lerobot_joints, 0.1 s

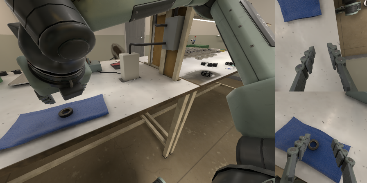R joints 132 28 -96 135 77 -74 -84, 451 24 88, 71 23 -66, 30 -95 -1, 58. L joints 151 64 -118 117 -59 99 -41, 412 273 104, 10 -1 -99, -99 3 -10, 34. Torso joints 203. Head -30 31. Camera 145 -45 236, 74 -43 -52, -50 -86 0
{"right_j1.pos": 132.1, "right_j2.pos": 28.1, "right_j3.pos": -96.2, "right_j4.pos": 134.6, "right_j5.pos": 76.8, "right_j6.pos": -74.4, "right_j7.pos": -83.9, "right_grip.pos": 50, "left_j1.pos": 151.0, "left_j2.pos": 63.5, "left_j3.pos": -118.1, "left_j4.pos": 117.2, "left_j5.pos": -59.4, "left_j6.pos": 99.4, "left_j7.pos": -41.1, "left_grip.pos": 29, "t1.pos": 203.1, "pan.pos": -30.3, "tilt.pos": 31.5}

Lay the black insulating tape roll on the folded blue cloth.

{"right_j1.pos": 135.3, "right_j2.pos": 37.1, "right_j3.pos": -95.0, "right_j4.pos": 136.8, "right_j5.pos": 82.2, "right_j6.pos": -73.9, "right_j7.pos": -91.3, "right_grip.pos": 50, "left_j1.pos": 151.0, "left_j2.pos": 63.5, "left_j3.pos": -118.1, "left_j4.pos": 117.3, "left_j5.pos": -59.4, "left_j6.pos": 99.4, "left_j7.pos": -41.0, "left_grip.pos": 29, "t1.pos": 203.3, "pan.pos": -30.2, "tilt.pos": 31.5}
